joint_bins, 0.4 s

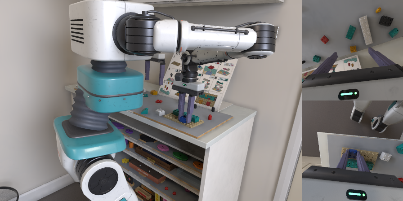R joints 91 29 -108 118 -98 74 -103, 349 -83 36, 0 1 -100, -23 97 1, 31. L joints 101 64 -107 99 -87 81 -140, 459 361 98, 0 0 -100, -10 100 0, 128. Torso joints 354. Base. Camera -243 -771 395, 50 81 -30, 86 -51 5

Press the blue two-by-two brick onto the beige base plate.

124 127 126 126 124 126 128 0 128 128 128 127 128 128 128 255 128 128 128 128
